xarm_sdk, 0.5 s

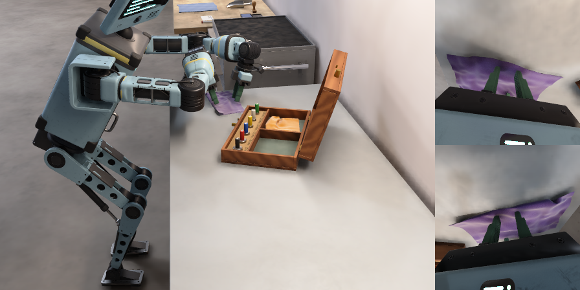R 482 33 22, 28 7 -96, -24 97 0, 32. L 574 55 21, -29 -7 -95, 24 -97 0, 32. Base. Camera 520 -1849 794, -2 88 -47, 100 0 -4
right.set_servo_cartesian([482.3, 33.1, 22.3, 179.9, 16.9, -166.2])
right.set_gripper_position(245)
left.set_servo_cartesian([573.8, 54.7, 21.4, -180.0, 17.3, 13.7])
left.set_gripper_position(246)
base.move(0.0, 0.0, 0.0)

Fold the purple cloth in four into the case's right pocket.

right.set_servo_cartesian([482.2, 33.4, 9.8, 179.9, 16.8, -166.2])
left.set_servo_cartesian([574.8, 54.6, 9.7, -180.0, 17.4, 13.7])
base.move(0.0, -0.1, 0.0)
